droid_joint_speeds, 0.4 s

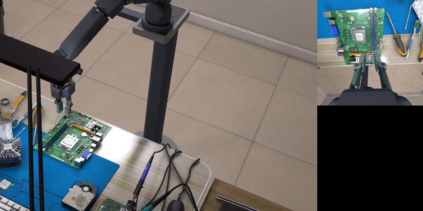R joints 1 59 -21 76 25 48 -28, 623 -119 122, 2 0 -100, -2 -100 0, 22. Camera 1595 572 1296, -68 -24 -69, -41 90 10

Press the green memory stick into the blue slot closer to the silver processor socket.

done
